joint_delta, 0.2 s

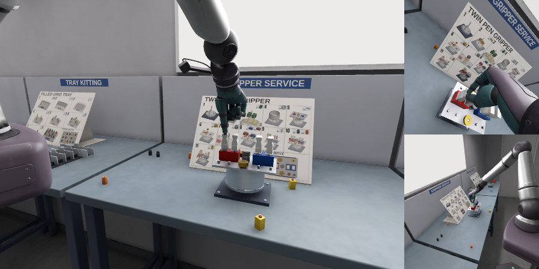R joints 55 39 41 103 2 17 -46, 561 -133 186, 1 -1 -100, 96 28 1, 0, tips 14 39 125, 17 51 124, 6 43 70, -10 41 62, -22 39 57. Torso joints 786. Base. Camera 38 -441 311, 78 59 -23, 60 -80 1

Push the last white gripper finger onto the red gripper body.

R496513494499497495499501t502512496i501494497m500500498r500501499l501501498 T499 B500500500
